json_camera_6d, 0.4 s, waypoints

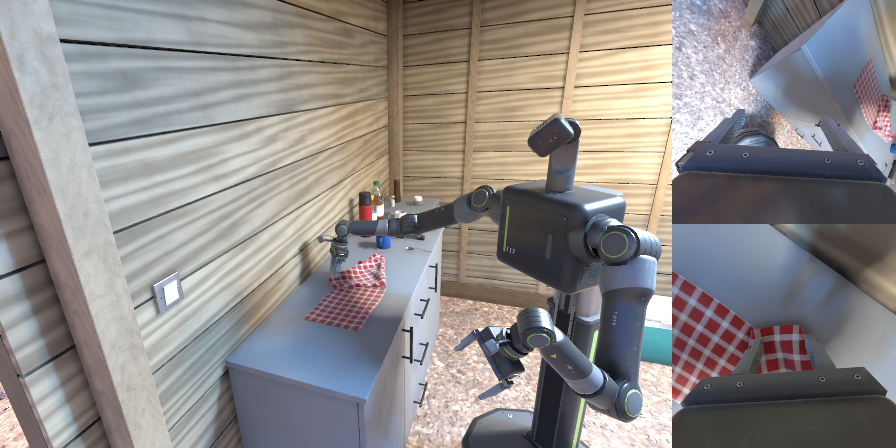R -9 215 1703, -19 94 27, -25 -31 92, 60. L 333 360 929, -44 67 60, -27 -73 63, 110. Camera 830, -6 -94 -34
{"right": {"position": [-0.009, 0.215, 1.703], "rotation": [-0.950, -0.109, -0.292, -0.246, -0.309, 0.919], "gripper": 0.060}, "left": {"position": [0.333, 0.360, 0.929], "rotation": [-0.858, -0.113, -0.501, -0.268, -0.733, 0.626], "gripper": 0.110}}

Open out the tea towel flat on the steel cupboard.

{"right": {"position": [-0.011, 0.246, 1.716], "rotation": [-0.931, -0.140, -0.337, -0.282, -0.308, 0.908], "gripper": 0.045}, "left": {"position": [0.333, 0.360, 0.930], "rotation": [-0.858, -0.114, -0.501, -0.268, -0.732, 0.626], "gripper": 0.110}}
